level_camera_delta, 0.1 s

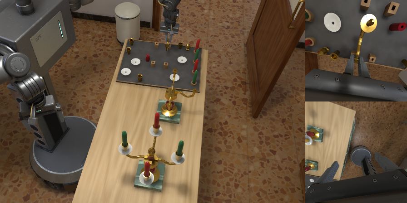R -363 960 630, 0 100 0, -94 0 -34, 110. L 146 1280 1481, 1 100 5, -99 0 15, 13. Base. Camera 2200, 3 79 61, 100 -4 0

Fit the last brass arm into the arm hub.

R500500499500500500500 L491487470499509500487 B500500500
